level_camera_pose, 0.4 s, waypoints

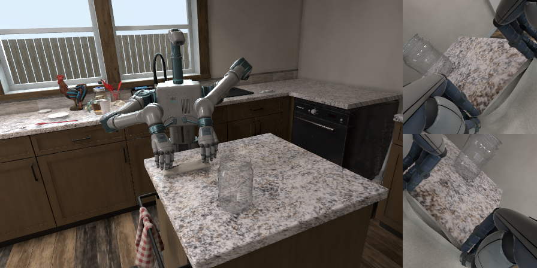R -153 458 901, -2 100 2, 44 3 -90, 0, tips 15 42 122, 21 53 120, 4 50 123, -12 48 119, -28 50 106. L -8 456 943, -1 100 1, -10 -1 99, 0, tips 16 -40 122, 22 -53 121, 4 -50 123, -12 -48 119, -27 -50 106. Camera 1413, -2 34 94, 100 5 0
R462615475498600502544503410000t500500500i500500500m500500500r500500500l500500500 L498614486499600501490499599000t500500500i500500500m500500500r500500500l500500500

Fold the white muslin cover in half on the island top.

R464620469499600502542502409000t502517493i499492498m500495497l500501500 L500619479499600500490500600000t501483493i499508497m501504498
